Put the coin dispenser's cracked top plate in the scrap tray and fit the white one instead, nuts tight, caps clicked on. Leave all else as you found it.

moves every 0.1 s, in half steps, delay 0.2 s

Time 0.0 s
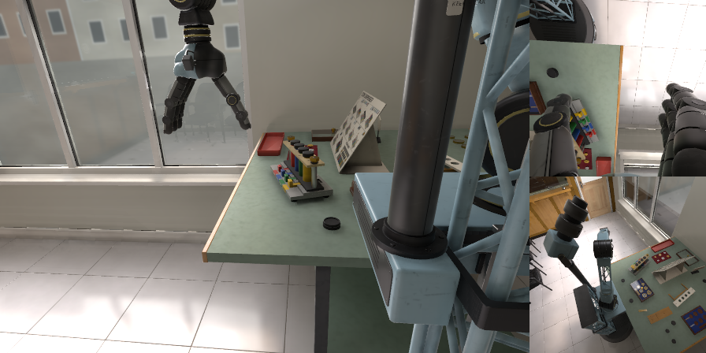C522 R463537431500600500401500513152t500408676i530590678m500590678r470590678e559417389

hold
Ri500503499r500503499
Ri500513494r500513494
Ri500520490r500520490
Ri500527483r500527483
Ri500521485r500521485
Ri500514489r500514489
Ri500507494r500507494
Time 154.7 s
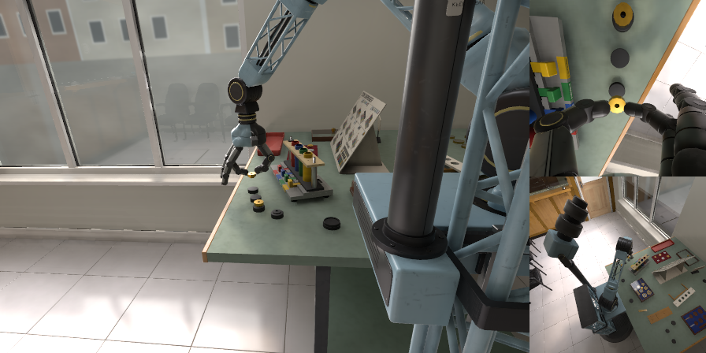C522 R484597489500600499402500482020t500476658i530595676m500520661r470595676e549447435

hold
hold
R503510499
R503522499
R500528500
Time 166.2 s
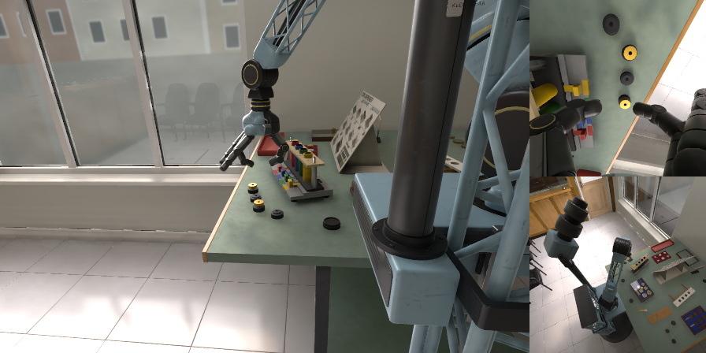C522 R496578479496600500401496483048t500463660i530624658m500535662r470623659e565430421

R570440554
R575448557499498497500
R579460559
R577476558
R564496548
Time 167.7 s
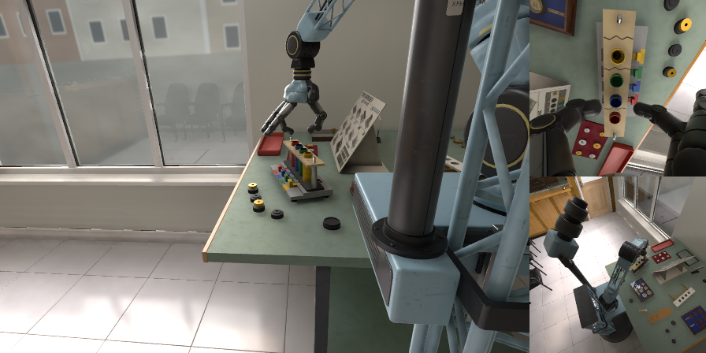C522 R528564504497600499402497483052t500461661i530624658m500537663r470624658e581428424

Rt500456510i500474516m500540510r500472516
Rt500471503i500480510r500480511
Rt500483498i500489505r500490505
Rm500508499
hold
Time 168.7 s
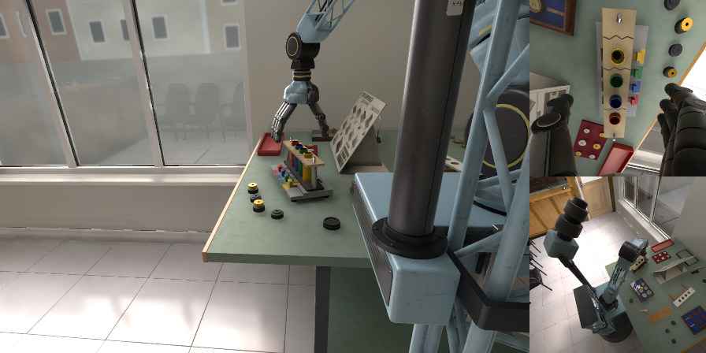C522 R528566504497600499402497483146t500413676i530584678m500583678r470585678e581428425

R500520500t500509500i500490500m500490500r500490500
R500522500t500507500i500490500m500489500r500490500
R498522499t500506500i500489500m500489500r500490500
R500522500t500506500i500489500m500489500r500489500
R500522500t500507499i500489500m500489500r500489500
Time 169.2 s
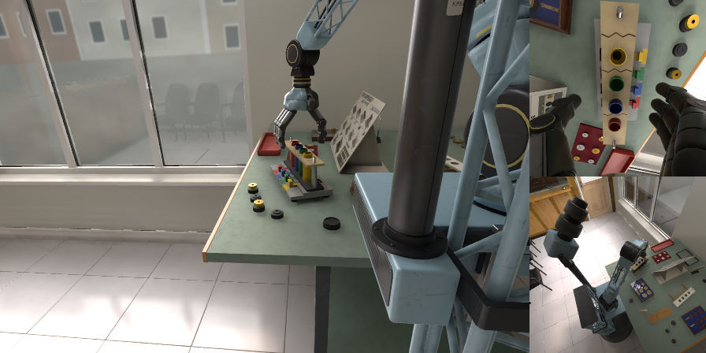C522 R528571504497600499402497483117t500425677i530568678m500566678r470568678e580430428

R500520500t500508499i500489500m500489500r500489500
R500518500500498500500t500509499i500489500m500489500r500489500
R501516498t500510500i500488500m500495500r500489500
R503514499t500510500i500495500m500495500r500495500
R502510501t500511500i500495500m500496500r500495500
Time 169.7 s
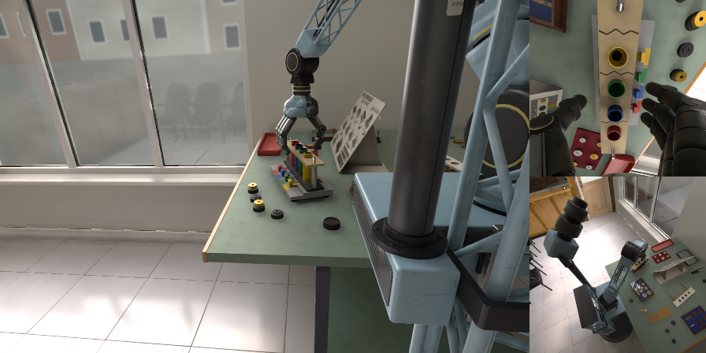C522 R528577504497600499402497482090t500437676i530551678m500551678r470552678e579433431

R500508500t500510500
R500508500t500499500i500499500m500499500r500499500
Rt500502500i500497500m500497500r500496500
Rt500503500i500499500m500499500r500499500
Rt500505500
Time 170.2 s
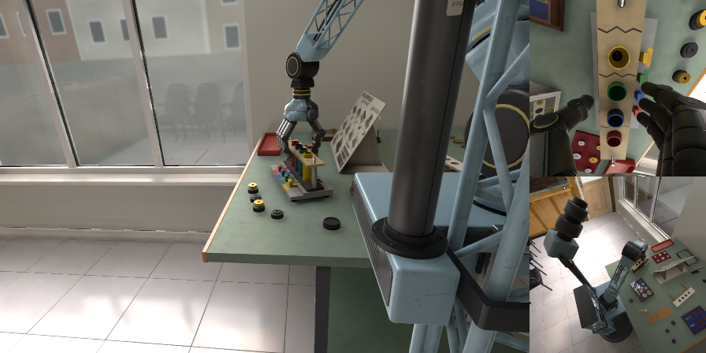C522 R528579504497600499402497482078t500445676i530547678m500547678r470547678e579434432

Rt500505500
R500500500t500502500i500497500m500497500r500497500
Rt500502500
Rt500505500i500495500m500495500r500495500
Ri500495500m500495500r500495500
Rt500505500i500495500m500495500r500495500
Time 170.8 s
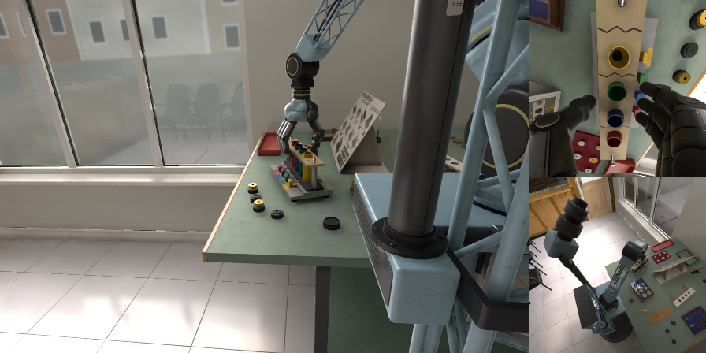C522 R528579504497600499402497482070t500450676i530544678m500544678r470544678e579434432

Rt500505500i500495500m500495500r500495500
Rt500505500i500495500m500495500r500495500
Rt500505500i500495500m500495500r500495500
Rt500505500i500495500m500495500r500495500
Rt500500499i500499500m500499500r500499500
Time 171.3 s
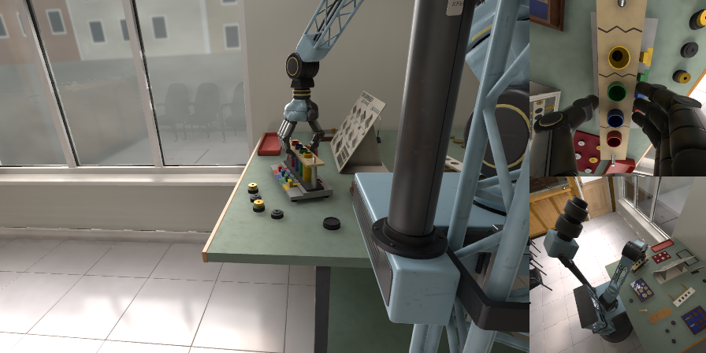C522 R528579504497600499402497482056t500457676i530537678m500537678r470537678e579433432

Rt500506499i500497499m500498499r500498499
Rt500512498i500495499m500495499r500495499
Rt500516497i500493498m500493498r500493498
hold
Ri500492498m500492498r500492498
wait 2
R500494500
R500488500
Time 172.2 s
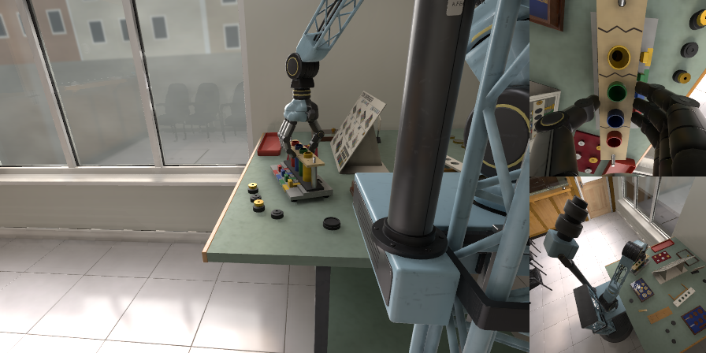C522 R528579504497600499402497482053t500459676i530535678m500535678r470535678e579434432

R500484500
R500484500
R500482500
R500480500
R501478498
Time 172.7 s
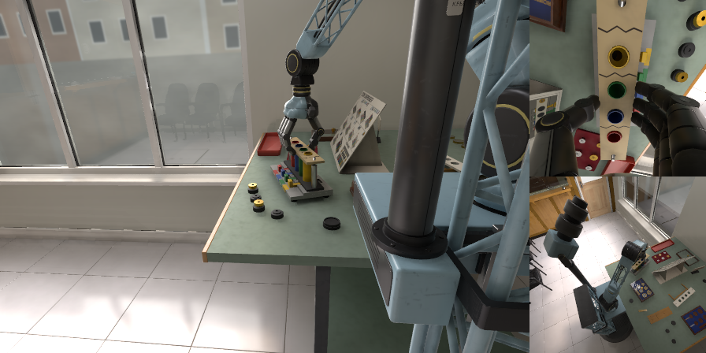C522 R528576504497600499402497482053t500459676i530535678m500535678r470535678e579432430

R501478498
R500474500
R500474500
R501482498
hold
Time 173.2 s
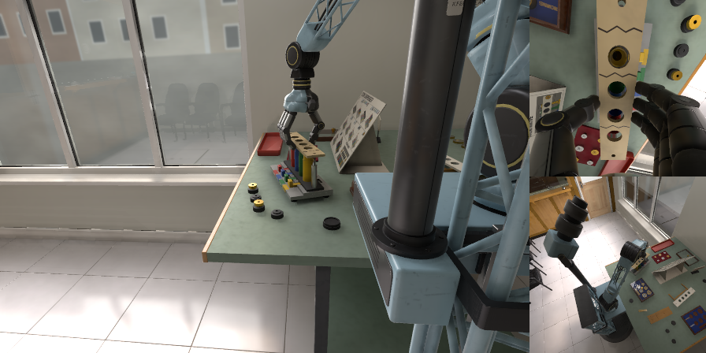C522 R528570504497600499402497482053t500459676i530535678m500535678r470535678e581430427

hold
hold
R502482501
R501464503
R500458500
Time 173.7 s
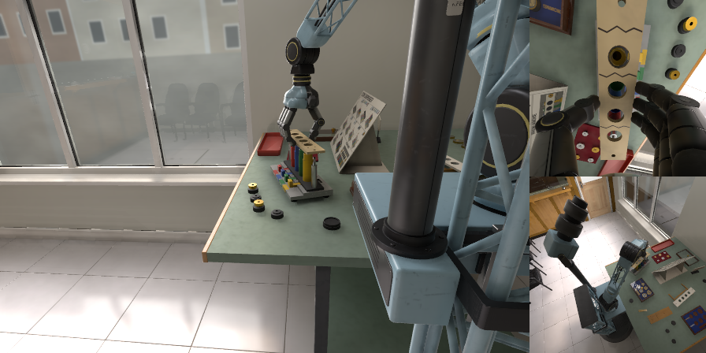C522 R528567504497600499402497482053t500459676i530535678m500535678r470535678e581429426

R500464500
R499478502
hold
hold
hold
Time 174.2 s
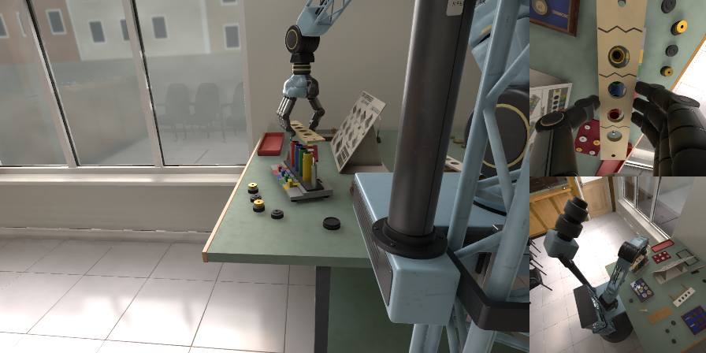C522 R528560504497600499402497482053t500459676i530535678m500535678r470535678e582427423

B499500502
B495500509
R501498498 B489500518
B482500528
R498498496 B477499538
B472499547
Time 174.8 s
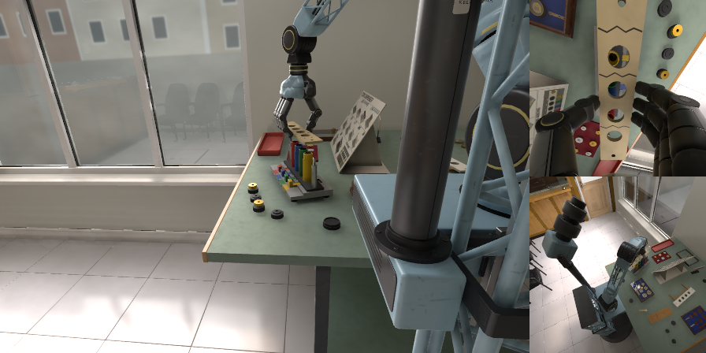C522 R522560499497600499402497478053t500459676i530535678m500535678r470535678e578427418

R497498498 B467498553
B463498560
R498498496 B459498565
B456497569
R501498498 B454497573
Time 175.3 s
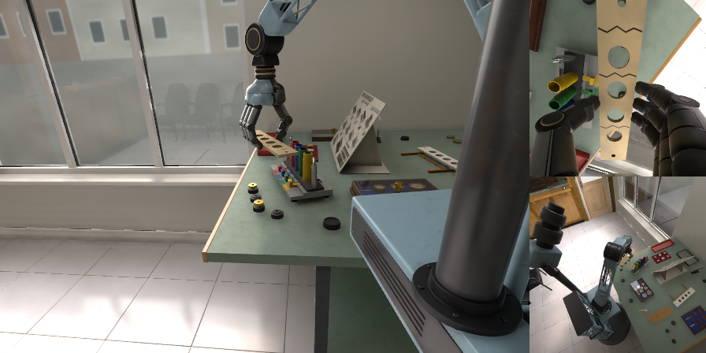C522 R492560464498600498408497460053t500459676i530535678m500535678r470535678e561427394

B453497574
B452497575
B453496575
B454496574
B455497569
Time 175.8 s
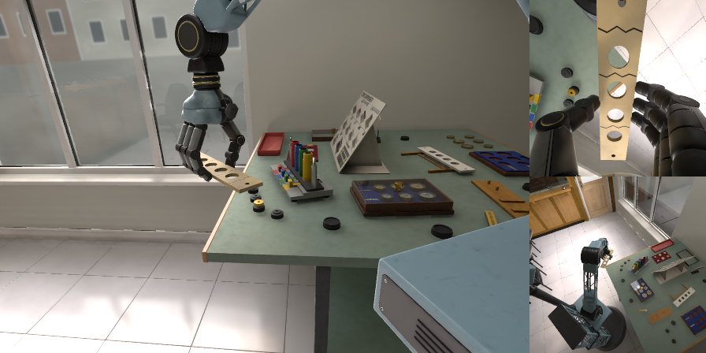C522 R460560398498600498425497434053t500459676i530535678m500535678r470535678e548427357

B457497564
B461497561
B465498555
B470498546
B475499539
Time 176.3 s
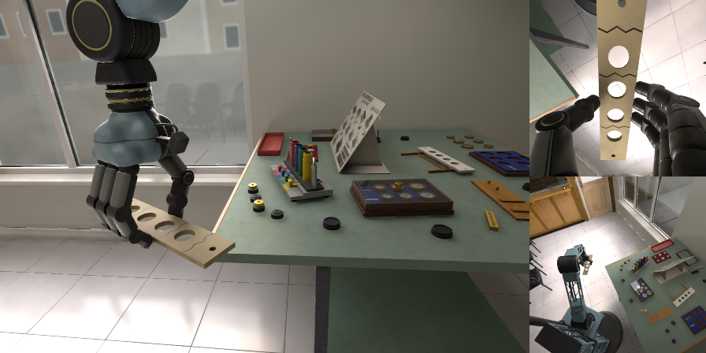C522 R450560345499600497442497418053t500459676i530535678m500535678r470535678e545427323

R501500503 B480499530
B486499522
B492499513
R500498504 B498499507
B504499509
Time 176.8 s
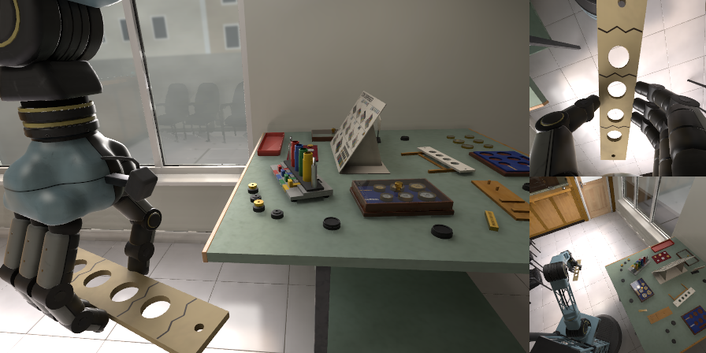C522 R450560317499600497452497412053t500459676i530535678m500535678r470535678e547427308

B511499517
B517500528
R498500499 B523500539
R499500497 B528501548
B532501556
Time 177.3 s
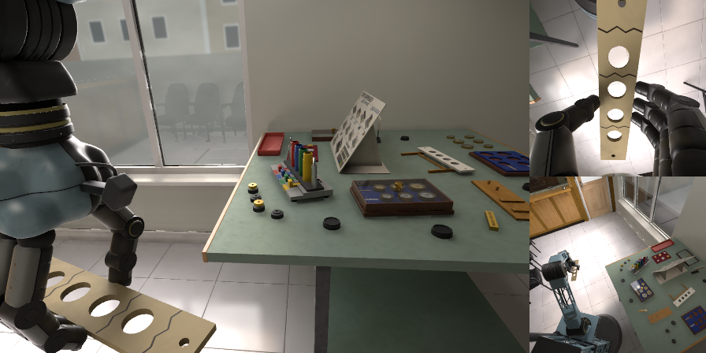C522 R444560311499600497458497410053t500459676i530535678m500535678r470535678e539427308

R499500497 B537502562
B541502569
R499500497 B543503573
B545503577
B547504578
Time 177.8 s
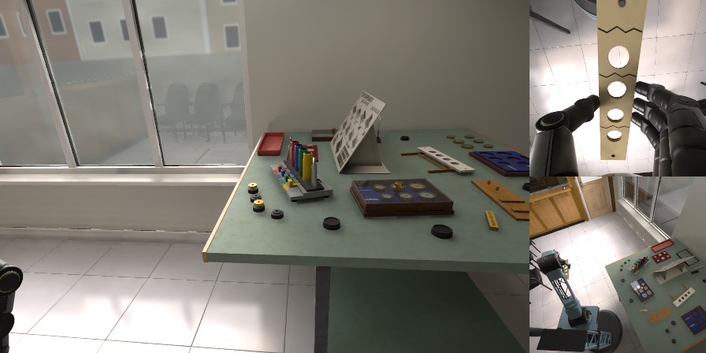C522 R421560281500600497481497402053t500459676i530535678m500535678r470535678e516427301

B547504579
B547504576
B545504573
B543503570
B541503564
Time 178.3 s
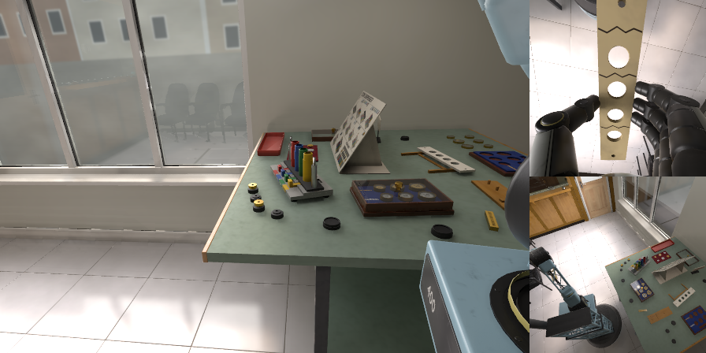C522 R407560243501600497507497400053t500459676i530535678m500535678r470535678e491427286

B537503559
B532502551
R502498501 B527502542
B522501534
R501498503 B517501525
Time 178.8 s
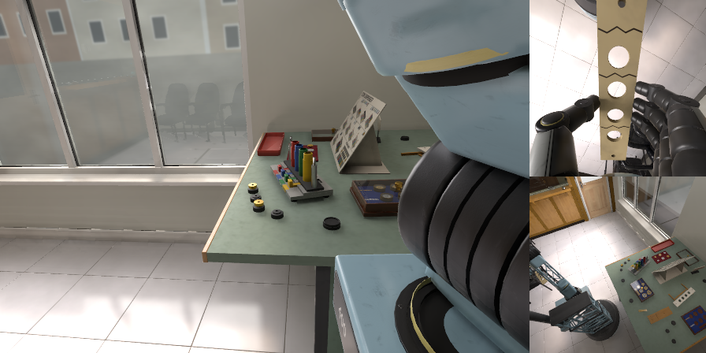C522 R402560209501600498529497404053t500459676i530535678m500535678r470535678e475427270

B510501516
R500498504 B504501507
B503501498
R499498502 B508501492
B513501485
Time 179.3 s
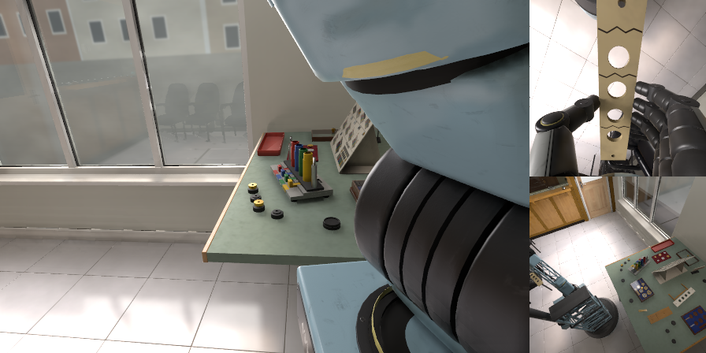C522 R402560199502600498536497407053t500459676i530535678m500535678r470535678e471427266

B518500478
B524500471
R498498503 B530500466
B535499460
B539499453
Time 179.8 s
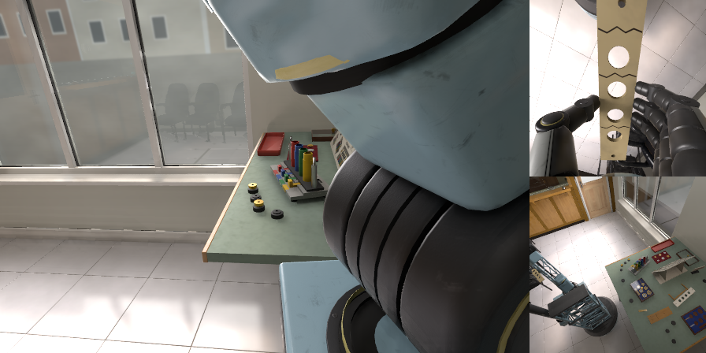C522 R386560209501600497529497404053t500459676i530535678m500535678r470535678e458427273

B544498449
R499500502 B549498444
B553497441
B557497436
B561496433
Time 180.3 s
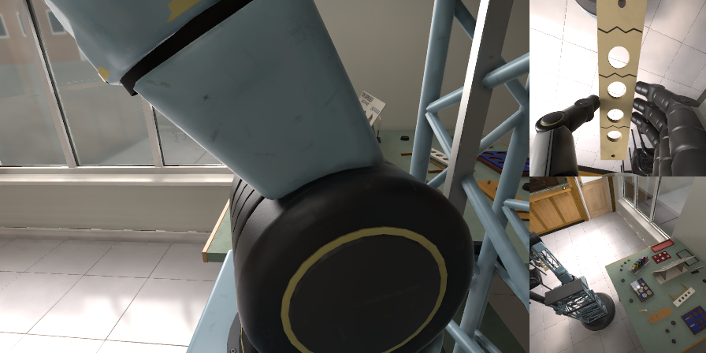C522 R350560240501600497512497401053t500459676i530535678m500535678r470535678e431427291

B564496430
R500500504500502500500 B566495428
B568495425
R501498503 B570494424
B572494423
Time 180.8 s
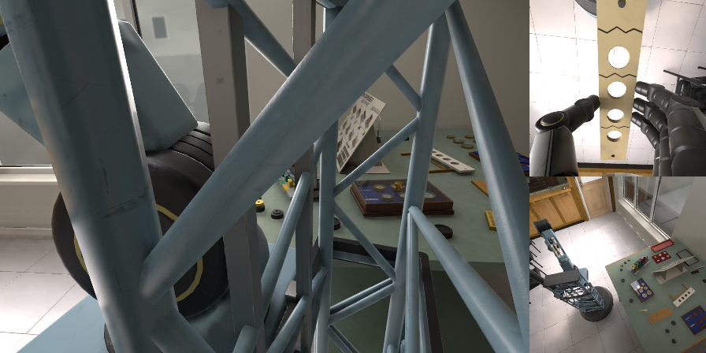C522 R308560297500600498485498401053t500459676i530535678m500535678r470535678e400427325

B574494424
B574494423
B574494422
B574494423
B574494424
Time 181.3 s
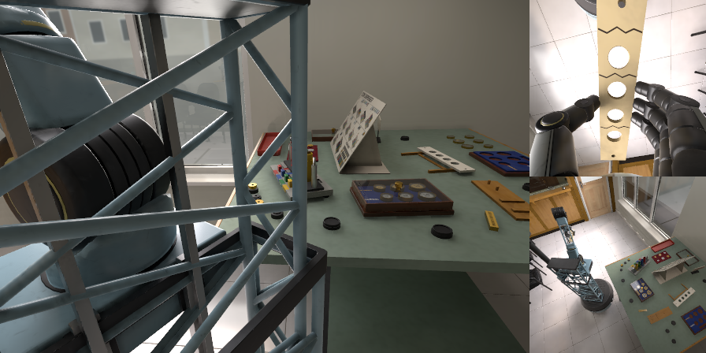C522 R280560372500600497456497410053t500459676i530535678m500535678r470535678e376427372

B572494425
B570494426
B569495428
B567495431
B564495433
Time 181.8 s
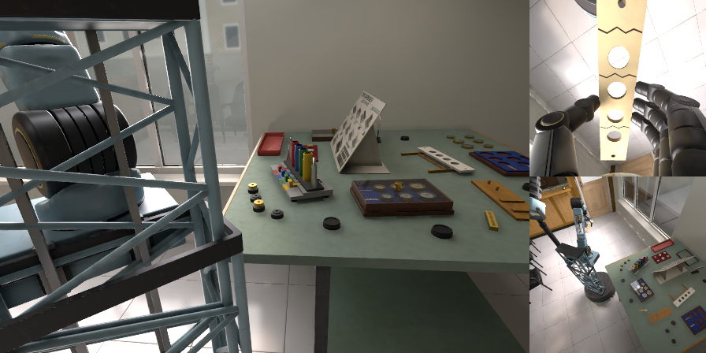C522 R276560451499600498432497427053t500459676i530535678m500535678r470535678e367427423

B561495436
B558496441
R499498497 B554496445
B549497449
B545497455
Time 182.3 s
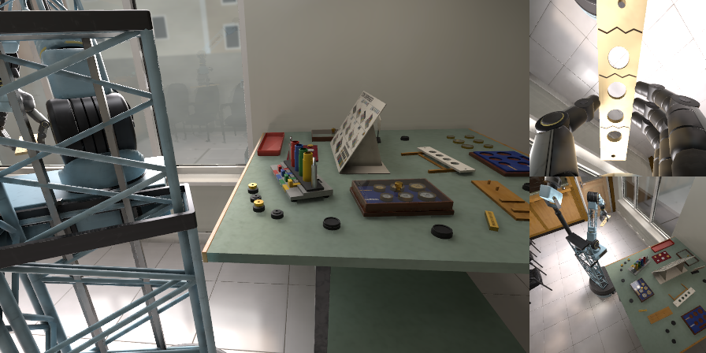C522 R290560517498600498416497446053t500459676i530535678m500535678r470535678e372427466

B541498459
B536498465
B531498470
B526499476
R498498499 B520499483
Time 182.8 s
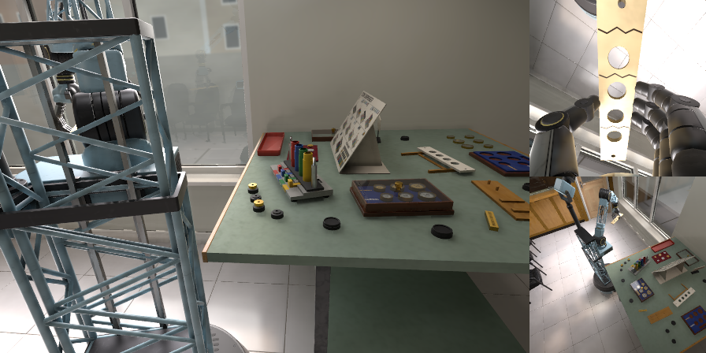C522 R310560559498600498408497462053t500459676i530535678m500535678r470535678e381427493

R496498495 B514499488
B509499492
hold
hold
hold
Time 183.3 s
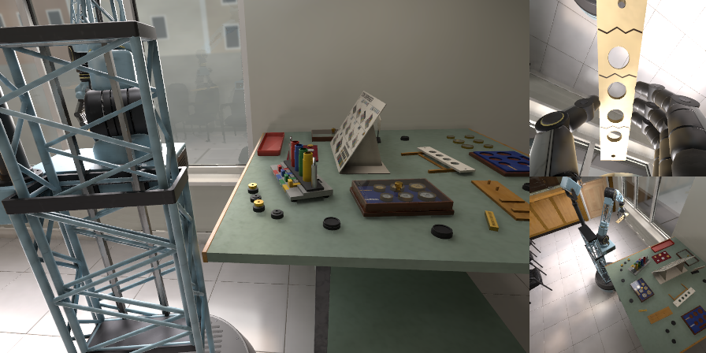C522 R317560573497600498406497467053t500459676i530535678m500535678r470535678e383427501

hold
hold
hold
hold
R512484503 B500500500
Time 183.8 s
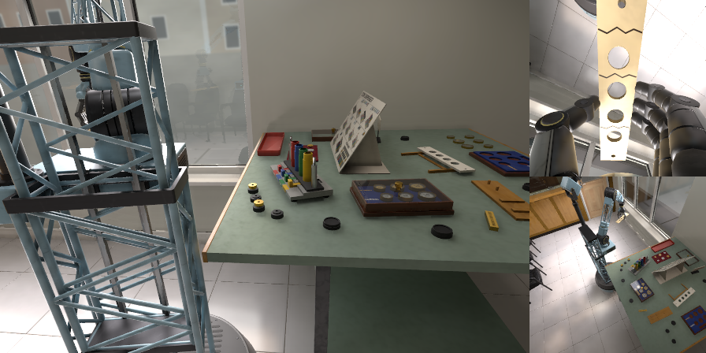C522 R317560573498600499406497467053t500459676i530535678m500535678r470535678e383427501

R529472507500502500500
R551470513500504500500
R570478521500506500500
R584482527500506500500
R596484528500508500500
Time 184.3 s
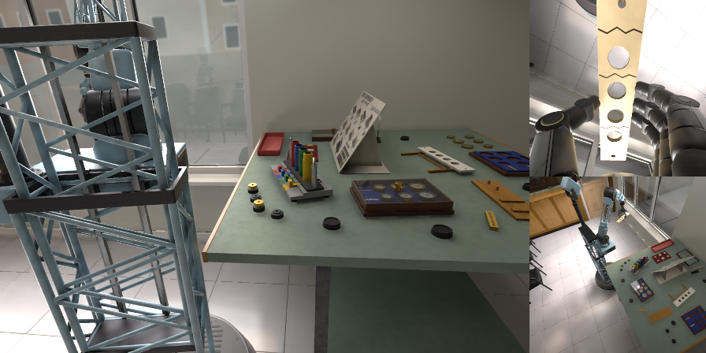C522 R325555575498600499405497469053t500459676i530535678m500535678r470535678e389424498

R602488529498508499500
R602492529498508499500
R604496530500508500500
R607498530500508500500
R608502531501508498500
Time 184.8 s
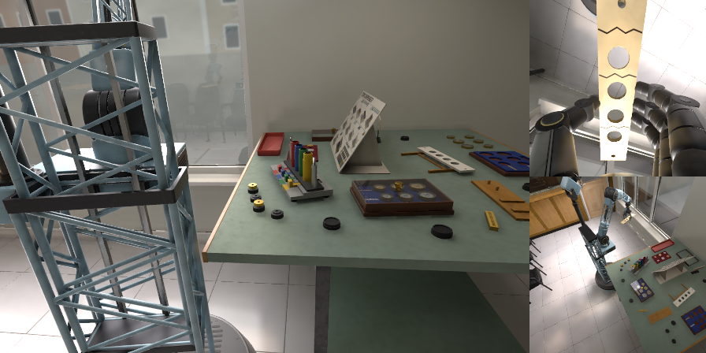C522 R352552583497600499403497476053t500459676i530535678m500535678r470535678e400421496

R606506534501508498500
R605506533498508499500
R607504530498508499500
R605506529501508498500
R602506529501508498500
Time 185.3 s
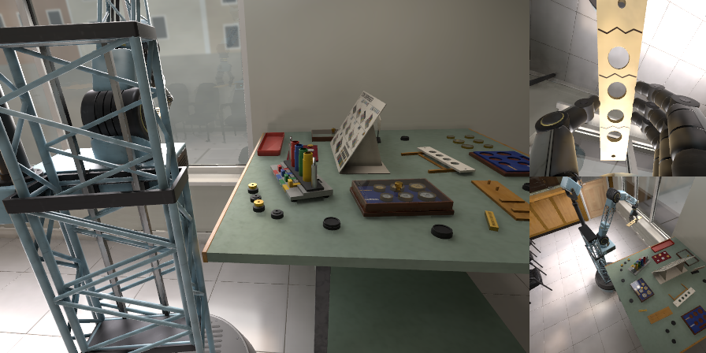C522 R381553592497600498401497483053t500459676i530535678m500535678r470535678e410422499

R604506530500508500500
R606506531500508500500
R606508531501508498500
R604510530501508498500
R606512531501508498500
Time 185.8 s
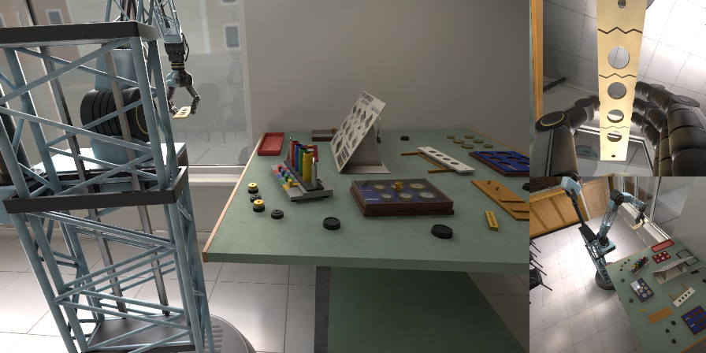C522 R410555601497600499400497490053t500459676i530535678m500535678r470535678e420425503

R607514530500508500500
R604514530500508500500
R603514532503508499500
R604516530503506499500e537530528
R604518530501508498500
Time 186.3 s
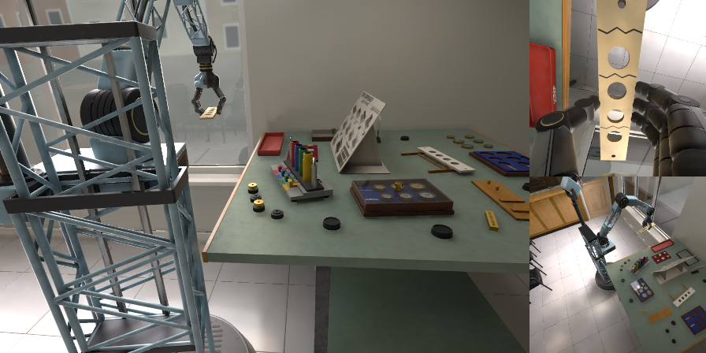C522 R438559610497600499400497498053t500459676i530535678m500535678r470535678e431432511

R604522530501508498500
R605524529501508498500
R604528526501508498500
R599532527501506498500
R595536529501506498500
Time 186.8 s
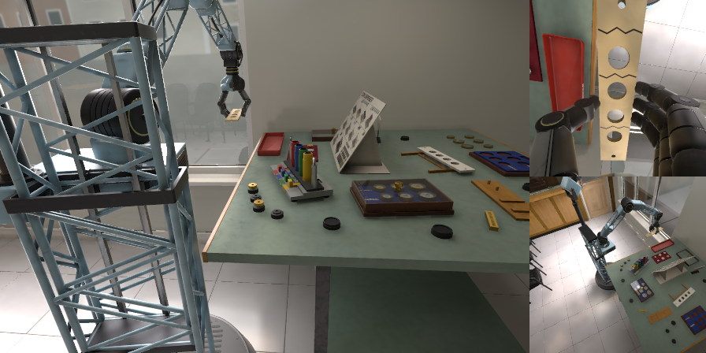C522 R467565618497600499400497505053t500459676i530535678m500535678r470535678e443443520

R593540528501508498500
R587546527503508499500t500515496m500493499r500493499
R579550524503506499500
R560554517501504498500
R539554510
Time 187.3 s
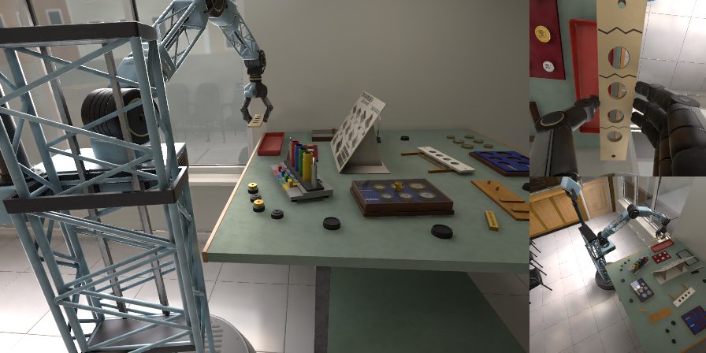C522 R492576626497600500401497512053t500459676i530535678m500535678r470535678e456460529

R517546506
R503532502
R499516502
hold
hold
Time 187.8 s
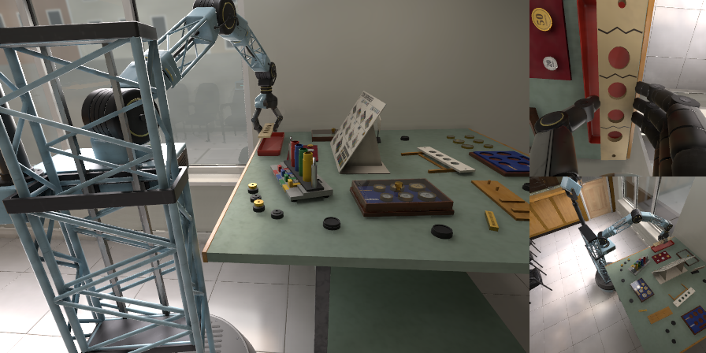C522 R500588628498600500401498513053t500459675i530535678m500535678r470535678e460468532

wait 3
R498498499
hold
hold
R500498500499502502500
hold
R500502500
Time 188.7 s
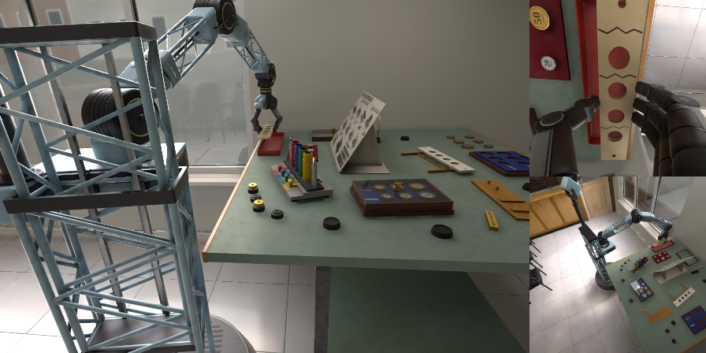C522 R499588628497600500401497514053t500459675i530535678m500535678r470535678e460468532

R504508500
R512514500
R519522500
R521524501502500501500
R516528501
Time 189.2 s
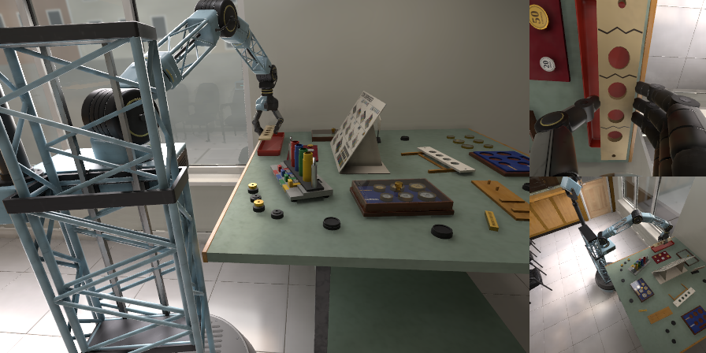C522 R502591628497600499401497514053t500459675i530535678m500535678r470535678e462471533

R513532499
R507528500
R504522500
R500516500
R498512499
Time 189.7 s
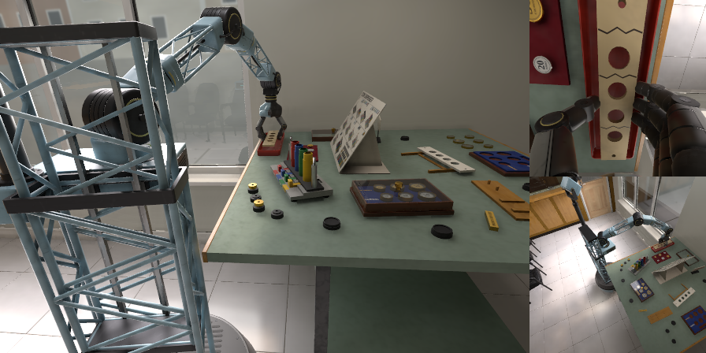C522 R505599629497600500401497514053t500459675i530535678m500535678r470535678e465476535

hold
R500500500
hold
hold
Rt500511498i500494499m500494499r500494499
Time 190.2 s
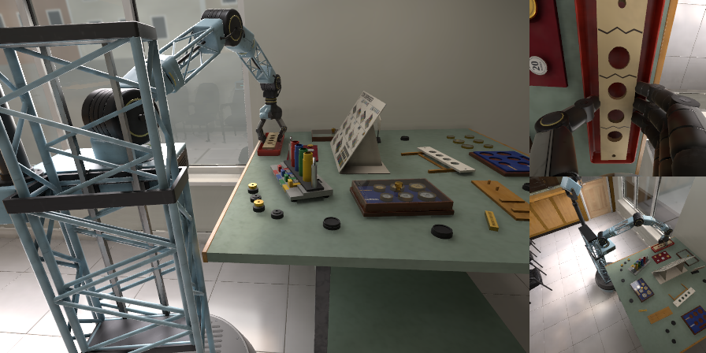C522 R505601629497600500401497514053t500459675i530535678m500535678r470535678e465477535

R500498500500498500500t500504500i500498500m500498500r500498500
Rt500499500i500501500m500501500r500501500
R501498498500496500500
Ri500501500m500501500r500501500
R500496500500498500500t500499500i500501500m500501500r500501500
R497480501t500497500i500503500m500503500r500503500
